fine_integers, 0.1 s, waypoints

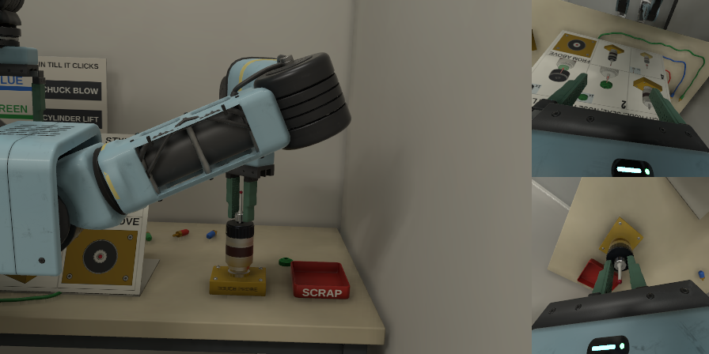R 385 -474 1041, 0 -1 -100, 64 77 -1, 26. L 360 -65 1196, 0 0 -100, 0 100 0, 110. Base. Camera -581 -514 1289, 98 0 -18, 0 -100 4
38464,-47367,104091,10613,29519,-137,2575,36014,-6514,119587,-20,31416,-13,11000,0,0,0

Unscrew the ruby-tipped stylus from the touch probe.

38462,-47364,104151,17552,25998,-85,2575,36020,-6512,119589,-21,31415,-17,11000,5,1,-1
